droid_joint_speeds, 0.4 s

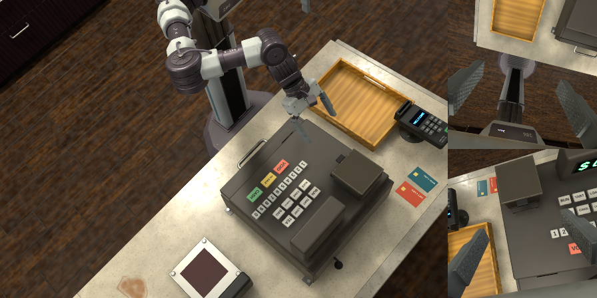R joints 108 36 -98 101 -74 -18 153, 650 -201 1238, 58 0 -81, 0 -100 0, 104. L joints 146 8 -110 88 -84 56 162, 444 47 1431, 0 0 -100, 0 -100 0, 104. Torso joints 899. Camera 1054 -724 2412, -43 21 -88, 70 69 -18

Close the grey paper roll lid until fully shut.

done
